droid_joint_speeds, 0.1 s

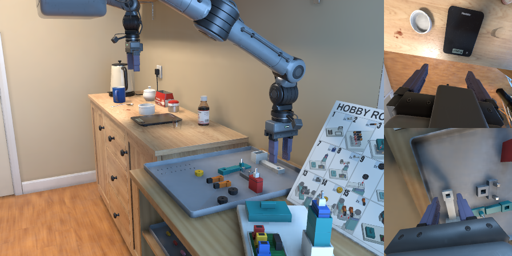R joints 58 23 -81 31 -62 -11 2, 568 -329 56, 1 -1 -100, -100 -2 -1, 42. L joints 5 91 -21 118 -75 -6 117, 319 473 283, 0 0 -100, 0 -100 0, 94. Torso joints 742. Base. Camera -132 -1178 441, 40 88 -26, 91 -42 0

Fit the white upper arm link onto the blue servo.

[-0.01, -0.31, -0.10, -0.64, 0.13, 0.22, -0.25, 0.56, 0.00, -0.03, 0.01, 0.00, -0.02, -0.02, 0.01, 0.00, 0.000, 0.000, 0.000, 0.00]
